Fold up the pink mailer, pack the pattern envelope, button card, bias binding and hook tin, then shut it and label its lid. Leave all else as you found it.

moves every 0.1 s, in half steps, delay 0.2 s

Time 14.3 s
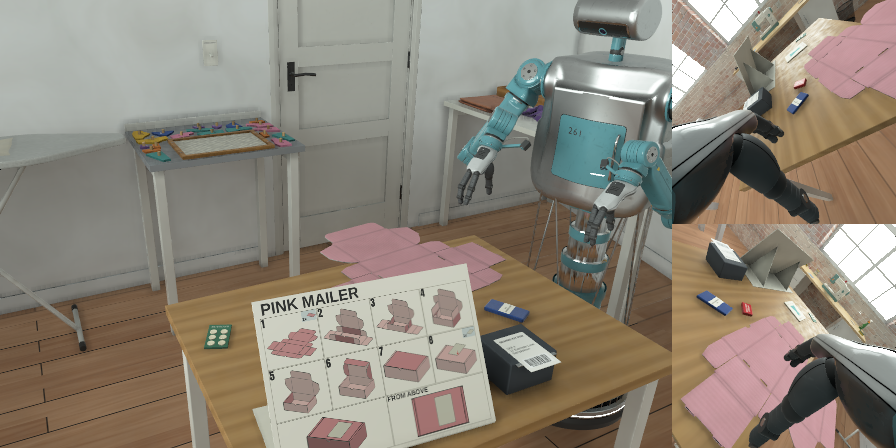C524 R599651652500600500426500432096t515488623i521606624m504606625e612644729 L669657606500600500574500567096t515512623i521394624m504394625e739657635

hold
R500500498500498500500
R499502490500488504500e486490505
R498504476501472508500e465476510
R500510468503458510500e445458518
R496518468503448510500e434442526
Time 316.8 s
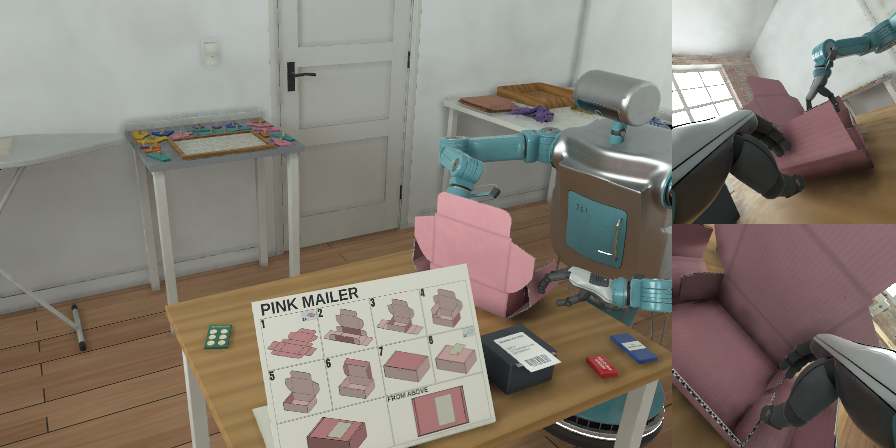C524 R576676616505600504442506419055t515511624i521584625m504579624e590635706 L626677560447572545574565484040t515481624i522426625m504426625e740660540

L478502507485520521500
L478502507485520521500
L476504508485520521500
L477506510487518521500e458516509
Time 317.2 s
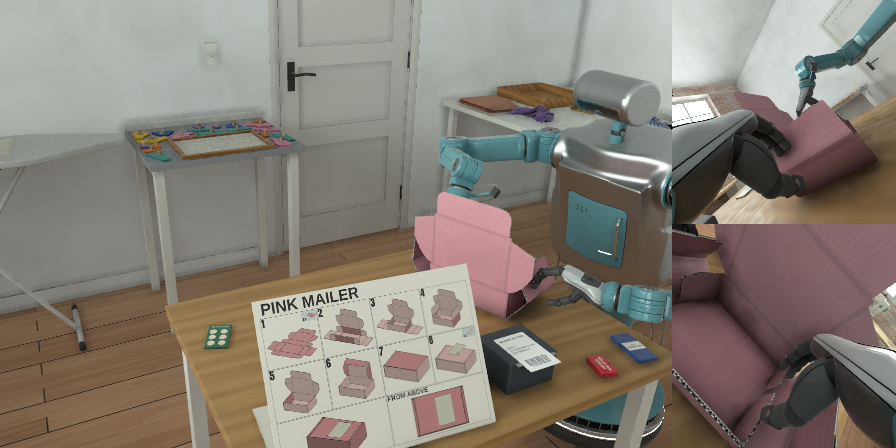C524 R576676616505600504442506419055t515511624i521584625m504579624e590635706 L622677562443567547559573467040t515481624i521426625m504426625e732668543

L473510518491508513500i499499500e468510508
L469512524494500504500e478510507
L475506522
L483500515
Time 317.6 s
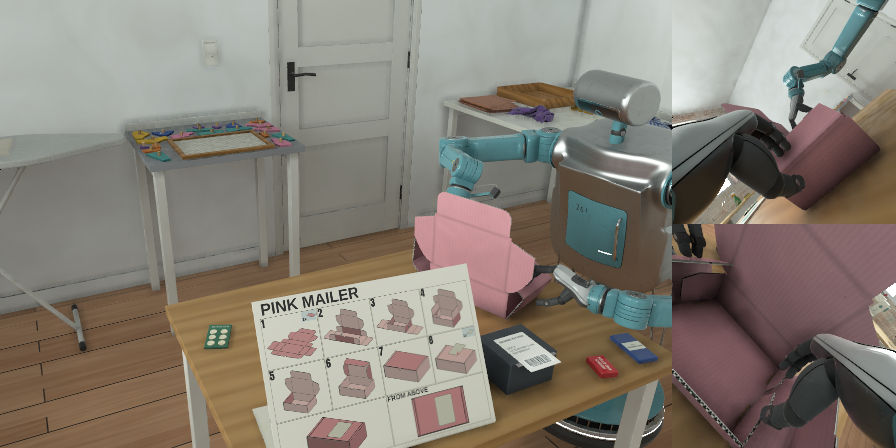C524 R576676616505600504442506419056t515511624i521584625m504579624e590635706 L617678565439564547546577456040t515481624i521425625m504426625e724672546

L485492511i500501500
L485492511
L485494511498500496500m499500500
L485494513496500494500
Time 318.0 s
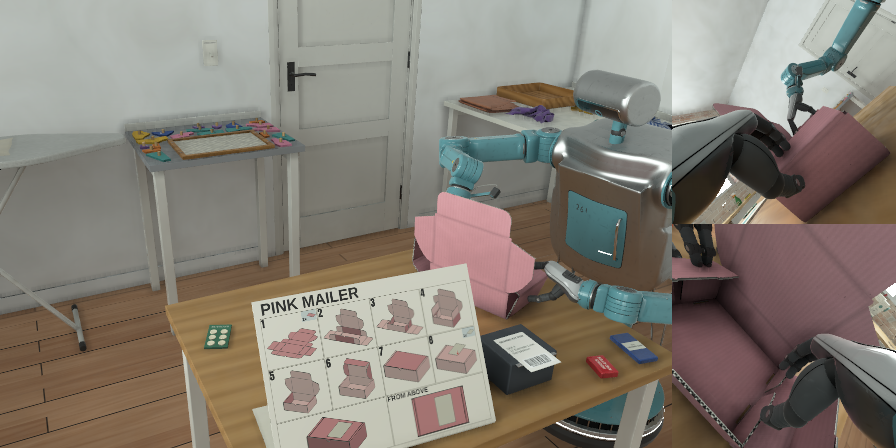C524 R576676616505600504442506419056t515511624i521584625m504579624e590635706 L614677568439564546546577455040t515481624i521426625m504426625e721673546

L483494515491500491500i501500500
L483498515487500487500t500499500
L485500513479496483500
L487504513473496480500m501500500
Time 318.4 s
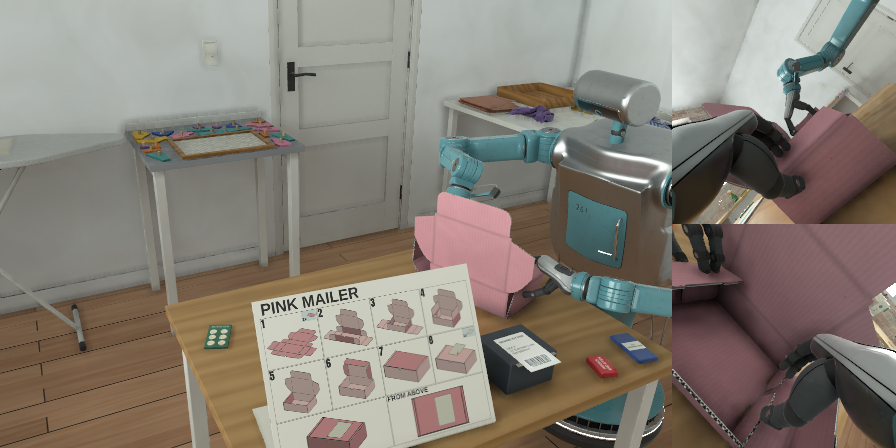C524 R576676616505600504442506419056t515511624i521584625m504579624e590635706 L611676571443569543550572452041t515482625i521426625m504426625e718670545

L489508509472496476500t500498499
L490510507476498475500
L492510507474498478500e477456487
L494510506473496482500t500499500e477458489
